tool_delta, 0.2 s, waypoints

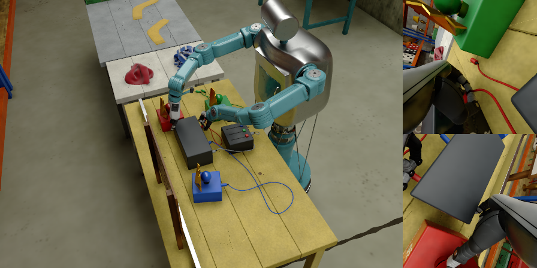R -217 1248 1357, -26 85 46, -4 47 -88, 74, tips 15 -12 123, 11 109 121, 6 44 74. L -68 1329 1357, -37 92 -12, 32 0 -95, 0, tips 19 -36 105, 19 -54 107, 6 -44 72. Base. Camera 2159, -4 71 70, 100 6 0

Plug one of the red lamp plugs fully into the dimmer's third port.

R510499500500500498498t500500500i507495503m500500500 L489504501500499500501t501487493i503513492m500500497
